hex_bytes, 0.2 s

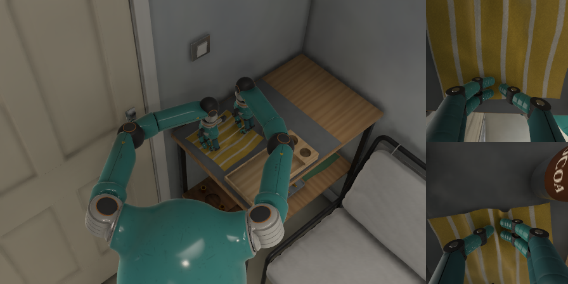R 127 1587 1323, 0 100 0, 62 0 -78, 10, tips 0 -14 145, 12 14 146, -12 13 146. L -6 1588 1224, 0 100 1, 63 0 -78, 6, tips 0 11 143, 12 -12 145, -12 -12 145. Base. Camera 1604, 0 79 62, 100 -1 0

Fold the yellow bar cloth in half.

800800800800800800FFF8008067FC8007EF7FD8007E27F4800800800800800800FFF8007BD7D68008487D98008477D9800800800
